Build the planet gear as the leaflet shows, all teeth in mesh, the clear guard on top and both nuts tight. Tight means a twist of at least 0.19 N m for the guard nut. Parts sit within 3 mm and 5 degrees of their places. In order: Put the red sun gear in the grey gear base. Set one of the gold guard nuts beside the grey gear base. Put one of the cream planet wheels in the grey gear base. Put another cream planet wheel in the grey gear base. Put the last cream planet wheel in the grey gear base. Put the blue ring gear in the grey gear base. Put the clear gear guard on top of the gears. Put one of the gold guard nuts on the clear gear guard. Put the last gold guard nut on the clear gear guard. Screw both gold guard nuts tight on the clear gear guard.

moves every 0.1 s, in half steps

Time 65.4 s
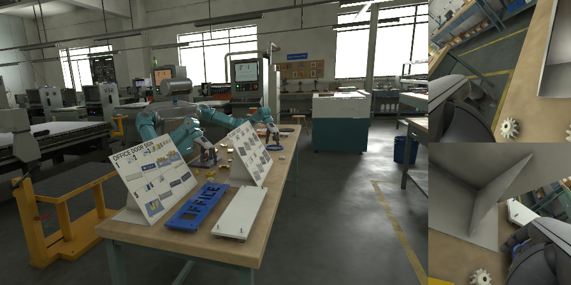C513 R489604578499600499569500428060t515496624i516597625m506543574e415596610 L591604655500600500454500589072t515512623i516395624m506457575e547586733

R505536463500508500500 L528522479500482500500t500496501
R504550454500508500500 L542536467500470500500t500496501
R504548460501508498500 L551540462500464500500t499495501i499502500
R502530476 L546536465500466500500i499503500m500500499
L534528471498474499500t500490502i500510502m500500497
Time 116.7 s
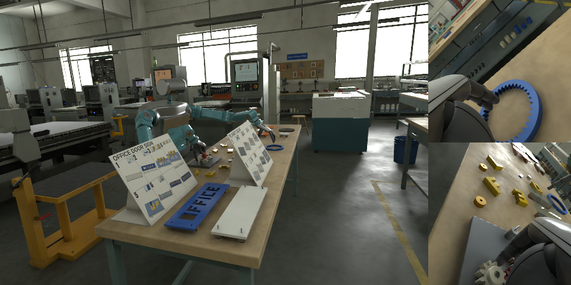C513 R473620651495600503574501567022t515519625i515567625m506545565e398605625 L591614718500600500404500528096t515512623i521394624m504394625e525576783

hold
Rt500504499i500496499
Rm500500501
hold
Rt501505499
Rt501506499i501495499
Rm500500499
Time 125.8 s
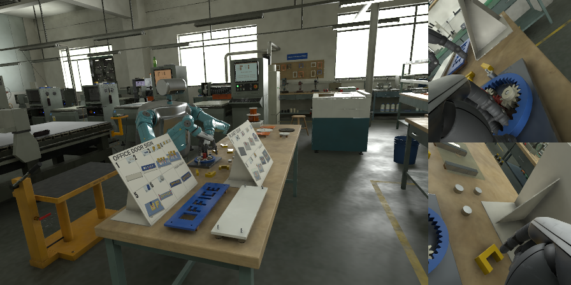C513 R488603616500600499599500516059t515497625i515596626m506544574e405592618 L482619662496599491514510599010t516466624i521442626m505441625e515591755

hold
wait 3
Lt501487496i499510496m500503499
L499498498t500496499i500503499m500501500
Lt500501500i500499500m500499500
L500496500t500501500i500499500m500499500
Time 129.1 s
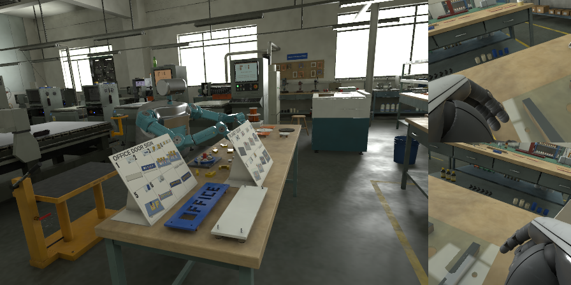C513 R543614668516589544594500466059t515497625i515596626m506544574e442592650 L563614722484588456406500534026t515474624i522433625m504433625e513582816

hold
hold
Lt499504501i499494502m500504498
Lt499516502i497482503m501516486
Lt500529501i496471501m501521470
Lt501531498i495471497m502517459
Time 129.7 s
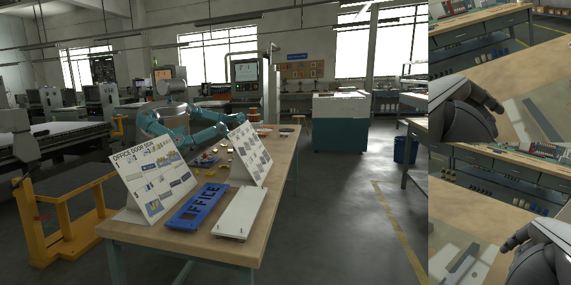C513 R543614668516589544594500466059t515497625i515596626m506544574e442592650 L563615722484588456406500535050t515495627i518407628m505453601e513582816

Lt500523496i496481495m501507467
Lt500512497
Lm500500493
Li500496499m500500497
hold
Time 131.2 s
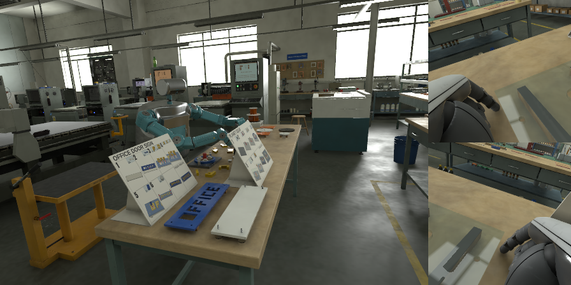C513 R543625668517589543593500464059t515497625i515597626m506544574e441593649 L564624719483588456407500536054t515500625i515405626m507456574e513586813

R504502512e504494499 L496502488t500502500i500499500m499500500
R505502514t500501500e504494499 L495500486i500497499
R505502511e503492498 L495500489t500506499
R504502509i500499500e503494498 L496500491t501504499
Rt502506501i501495501m500500499
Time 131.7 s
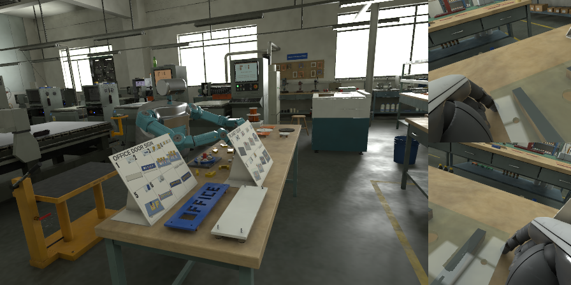C513 R544625670516589543593501464060t513495624i514596625m506544574e442590648 L563625717484589457406500535057t513502624i514405625m506456574e513587812

R502502509t502511501i501491501m500500497 Lt502503500i501498500
Lt503503500
Rt502508501i502494501m500500497
R502500506t502503501i502499501m500500497 L496496495t504502500
R500480507t502501500i502500500m500500497 L496474495t505501500i502498500
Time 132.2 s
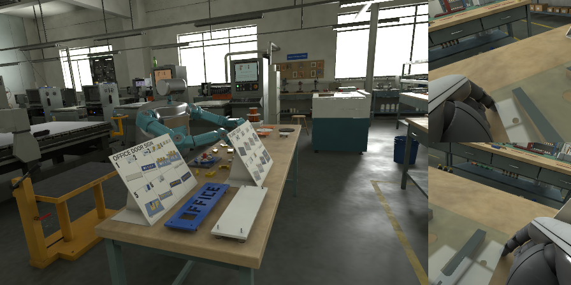C513 R544624670516589543593500464053t514500625i514592626m506544570e442590648 L563625717483589457406500535059t513504624i514404625m506456574e513587812

R500456507i502501500 L496450495
R495434504t502499500i502501500m500500501 L491434492t505501500
R488430497 L484432485t505501500
R475436489t502498500m500500502 L471438477i502499499
R463448483i502500500m500500502 L459448471498502501500t505500500
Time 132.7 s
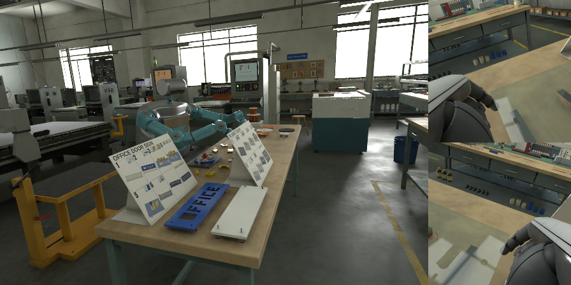C513 R540609667517589543593500463055t513500624i514594626m506544570e441587643 L559608715484588456406500535059t514504624i515404625m506456574e516583811

R449466478m500500502 L450462465
R443480473503500500500i501501500 L443478463t505500500
R439490471m500500501e450514455 L436492460500502500500i502499500
R437492469m500500501 L435498459
R436496470500500500500 L435500456500502500500t504500500
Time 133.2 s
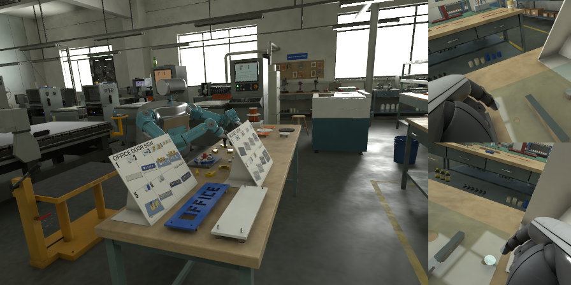C513 R526606659517589543593500463055t513500624i513595625m506544572e429590631 L546605706483588456407500536059t516504624i516403625m506456574e517585805

R437496469i502500500m500500501 L437502455i501499501
R437498469 L435500456t504499501e505514459
R439498471 L435500456498502501500
R440498472 L435498456i501501500
R440498472500500500500 L435498456500502500500t502498500i500501500
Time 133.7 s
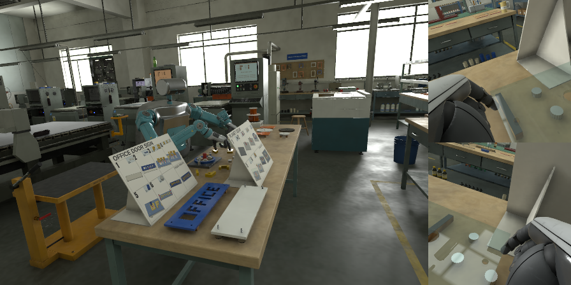C513 R509605648518589543592500461055t512500624i513596625m506544573e413593623 L529605694483588456407500537060t515504624i515403625m506456574e518589795

R440496469 L432498455500502500500t501493501i500506501m501500499
R439498468 L432500455t501487501i500512502m501500497
R439498468 L432500455500502500500t502487501i501512502
R441496467 L432498455500504500500t502493501i502507501m500500497
R442496468500500500500 L432498458t502501500i502502500m500500497e494508438
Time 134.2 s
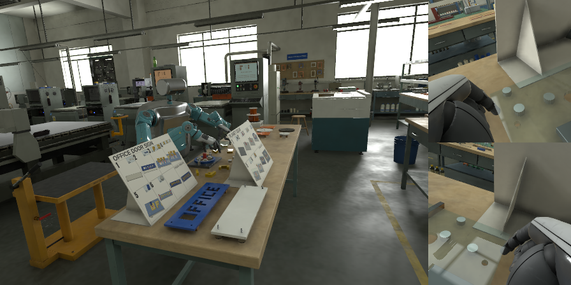C513 R492605637518589543592500461056t512499624i514594625m506544573e397593617 L513605684482588457407500538045t513493625i513410626m507456570e518594779

R440498469 L436500460t502504500i502499500m500500497e492506439
R439498468 L436500460t502505500i502498500m500500497e488508437
R435500466500500500500 L435500459500504500500t502505500i502498500e484508435
R436502467 L435498459t502505500i502498500m500500501e481506434
R440506469500500500500 L439500461500504500500t502504499i502498500m500500502e478506439
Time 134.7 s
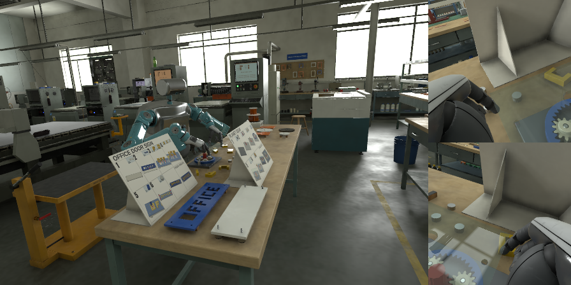C513 R478606628518589542592500460056t512499624i514595625m506544573e378590613 L498605675482588457408500539051t514498625i513408626m507456567e515596763

R455518476 L452516468m500500503e480510460
R471530484 L467530479t502501500
R486524495 L485526489
R496508501500500500500 Lt501501500m500500501
L496500498m500500501
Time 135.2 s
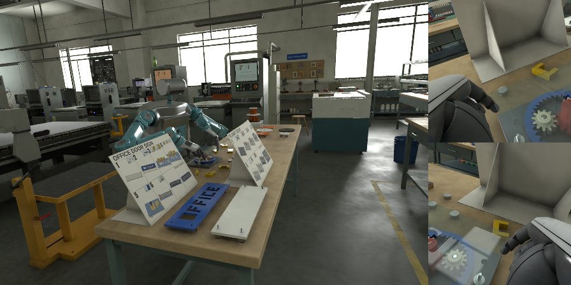C513 R470611624519589542591500459056t513499624i514595625m506544573e369588614 L492610670482588457408500539054t514500625i514406626m507456571e511598758

hold
L498500497498502501500i501499500m500500501
R502500506499500498500 L499504498497502500500t501502500
R503500508496500498500 L500508500496504498500
R503502508496500498500 L500510500496504498500m500500501
R502506506 L499512498t502500500i502501500
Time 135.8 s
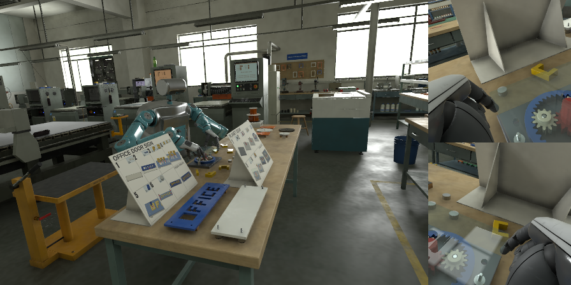C513 R471611624520589541591499459056t513499624i514595625m506544573e369588614 L492611670482588455409502540056t513501625i513405625m507456572e511600760

R500510507 L498512497t502498500i502503500m500500499
R499510506 L498510497i502503501m500500498
R502510506 L498510497i502501501m500500498
R504510505 L498510497t502500500
R504510505 L496510498t502501500i502500500
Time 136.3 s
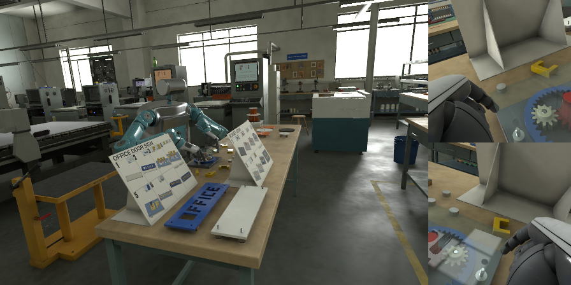C513 R471614624520589540591499458056t513499624i514595625m506544573e368589614 L492614670482587455409502540054t514500625i513405626m507456570e511601761

R502510506 L496510498m500500501
R502510506 L496510498i502500500
R502510506 L498510497t502501500
R504510505 L498510497m500500501
R504510505 L496512498i502500500
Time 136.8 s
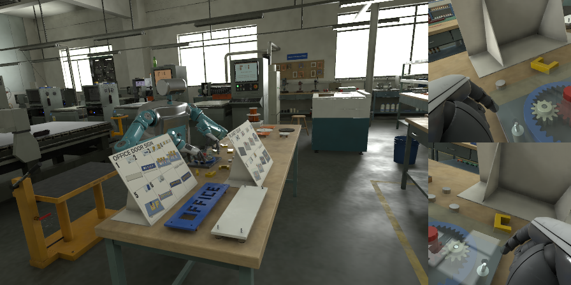C513 R471617624520589541591499458056t513499624i514595625m506544573e368590615 L492617670482587455409502541055t514500625i513405625m506456571e510602762

R502508506 L496512498m500500501
R502508506 L496510498
R501508504 L498510497t502502500m500500501
R501510504 L498510497
R502508503 L498508497
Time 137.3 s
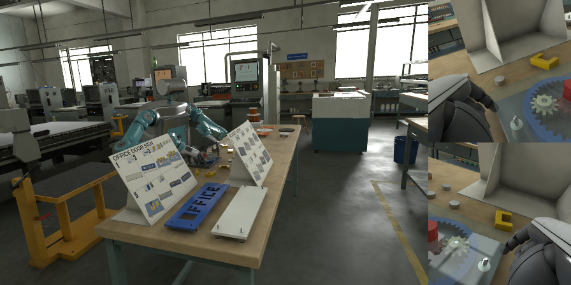C513 R471619624520589541591499458056t513499624i514595625m506544573e367591616 L492620670482587455409502541055t513501625i513405625m506456573e509604764

hold
hold
R500500500 L498502501
R498500497 L500502507
R497498492e496488495 L503500510
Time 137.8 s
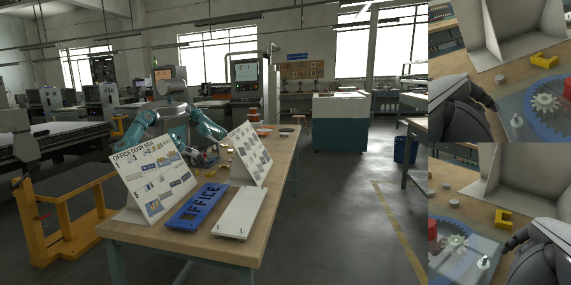C513 R470620624520589541591499459056t514499624i515595625m506544573e367591616 L492620671482587455409502541056t515502625i514405625m506456573e509604765

R495494489e494486495 L507494512i501500500
R496482491 L506484508t500501500i500499500m500500502
R498474494t500499500i500501500m500500502 L504472505e512484496
R500502500 L500502500
hold
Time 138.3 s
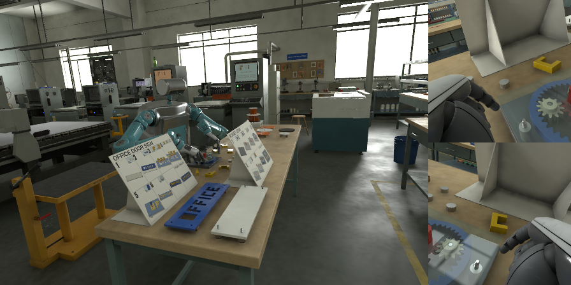C513 R470617622520589541591498459058t515498624i515596625m506544574e366589615 L493618673482587455409502541058t515503625i515404625m506456574e511602766

hold
hold
hold
R498492497 L502492503
R497486492 L503480508
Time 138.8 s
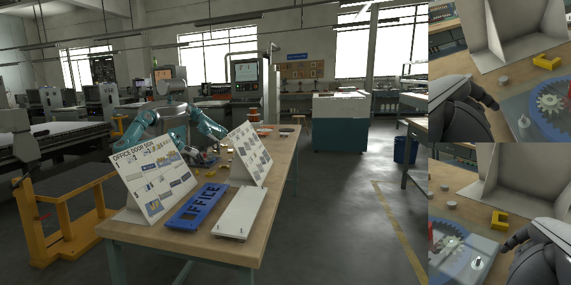C513 R470618622520589541591499459058t515497624i515596625m506544575e366589615 L493618673482587455409502541058t515503625i515404625m506456575e511603766

L502462509
R499496498 L500450510500502500500
L501452519498516497500
R500496500 L504460532495532494500
R500476503 L507476547493548490500
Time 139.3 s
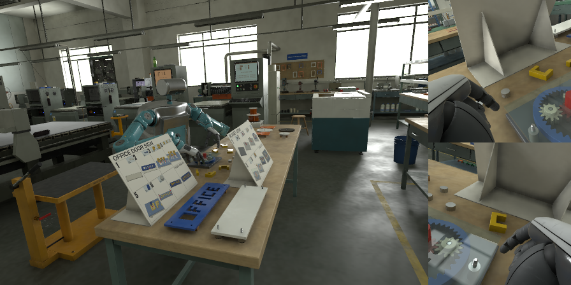C513 R469616621520589541591499459058t515497624i515596625m506544575e366588614 L494607679478587456417506555058t515503625i515404625m506456575e515598770

R502454509500498500500 L508488554491558487500
R508444531494490499500 L507496557492562486500
R517446560488480497500 L507498560494564485500
R522464588482472496500 L505498561495564484500
R525484608480464497500 L505498561497562482500
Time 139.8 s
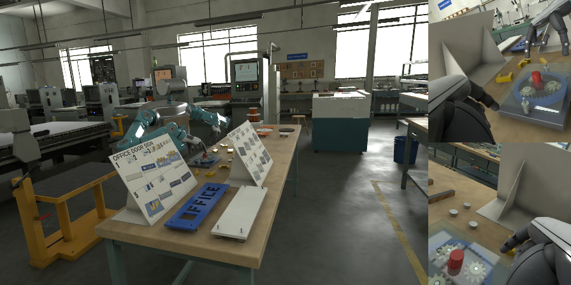C513 R472604636516593534596493474058t515497624i515596625m506544575e372587613 L494606695469589468461519590058t515503625i515404625m506456575e518587799

R525496618477460499500 L505500561499562481500
R524498621474460499500 L505500561497562480500
R524500621476462501500 L505498561499562478500
R526500623477462502500 L503498562502560476500
R527498624475462503500 L504500559504560475500
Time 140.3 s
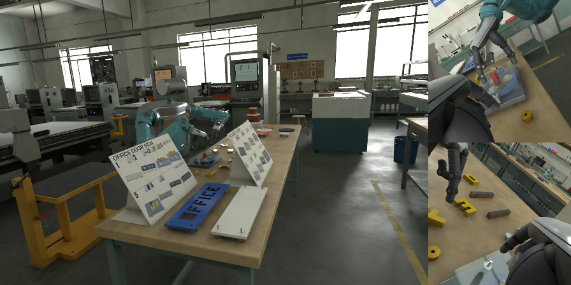C513 R478604668506598517599492512058t515497624i515596625m506544575e397592616 L495605712475595484519521596058t515503625i515404625m506456575e517576813

R527500621474462505500 L502502560505560474500
R522518608475466506500 L504502559507560472500
R518538589480472507500 L503506558509558471500
R510548554488484504500 L501516549510554473500
R505548524496494501500 L501524542509546476500
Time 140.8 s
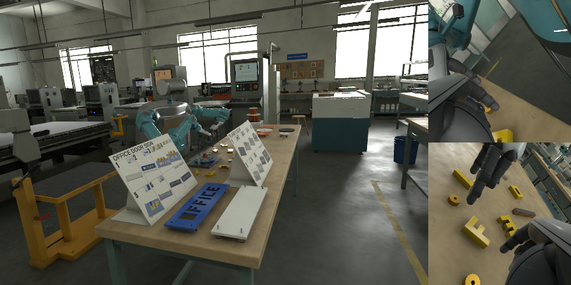C513 R482611689500600499593500536058t515497624i515596625m506544575e421593627 L496607726493600497564507577058t515503625i515404625m506456575e517574814

R500532507 L500538527507526485500
L500548517e492502513
L502534509502502499500
hold
L500502500500500500500
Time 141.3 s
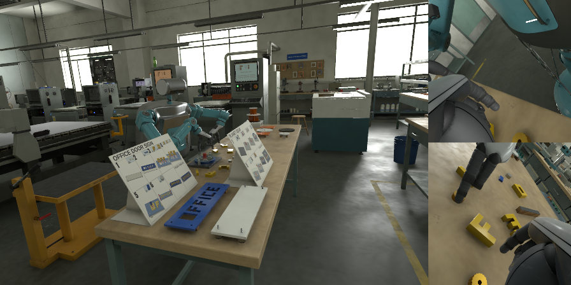C513 R482615690500600500593500536058t515497624i515596625m506544575e419596628 L496615730500600500573500568058t515503625i515404625m506456575e516574815

hold
hold
Lt500501500i501498500m500500504
Lt500504500i503495500m499497520
Lt500507499i505494500m498475542
